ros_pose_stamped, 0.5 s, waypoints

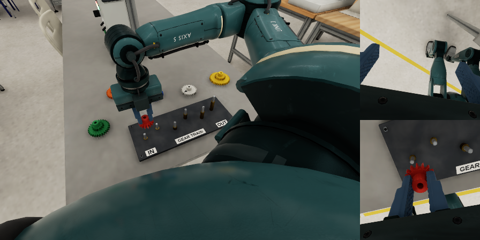R 352 -202 116, -1 0 -100, -42 -91 1, 20. L 376 348 338, 0 0 -100, 0 -100 0, 110. Base. Head -48 52. Camera 81 -55 474, 42 -46 -78, -74 -68 0
right_pose: {position: {x: 0.3522, y: -0.2024, z: 0.1163}, orientation: {x: 0.976, y: -0.218, z: -0.004, w: 0.002}}
right_gripper: {position: 0.0199}
left_pose: {position: {x: 0.3764, y: 0.3476, z: 0.3384}, orientation: {x: -1.000, y: -0.001, z: 0.000, w: 0.001}}
left_gripper: {position: 0.1100}
base: {forward: 0.0000, left: 0.0000, turn_left: 0.000}
head: {pan: -0.829, tilt: 0.900}

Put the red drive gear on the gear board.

right_pose: {position: {x: 0.3587, y: -0.1889, z: 0.0742}, orientation: {x: 0.980, y: -0.197, z: -0.003, w: -0.001}}
right_gripper: {position: 0.0152}
left_pose: {position: {x: 0.3762, y: 0.3474, z: 0.3385}, orientation: {x: -1.000, y: -0.001, z: 0.000, w: 0.000}}
base: {forward: -0.0001, left: -0.0002, turn_left: 0.000}
